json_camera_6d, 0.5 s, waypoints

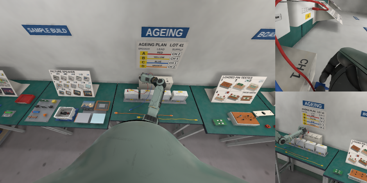R 72 -161 971, 0 -45 89, -100 -8 -5, 2, tips 22 40 129, 24 69 132, 8 53 79, -13 50 70. Base. Camera 1676, 0 -58 -81
{"arm": {"position": [0.072, -0.161, 0.971], "rotation": [-0.092, 0.887, 0.453, -0.996, -0.080, -0.045], "gripper": 0.002, "thumb": [0.022, 0.040, 0.129], "index": [0.024, 0.069, 0.132], "middle": [0.008, 0.053, 0.079], "ring": [-0.013, 0.050, 0.070]}, "base": [0.000, 0.000, 0.000]}

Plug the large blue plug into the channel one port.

{"arm": {"position": [0.051, -0.183, 0.982], "rotation": [-0.109, 0.880, 0.463, -0.994, -0.090, -0.063], "gripper": 0.001, "thumb": [0.023, 0.044, 0.127], "index": [0.025, 0.065, 0.129], "middle": [0.008, 0.053, 0.081], "ring": [-0.014, 0.050, 0.071]}, "base": [0.000, 0.000, 0.000]}
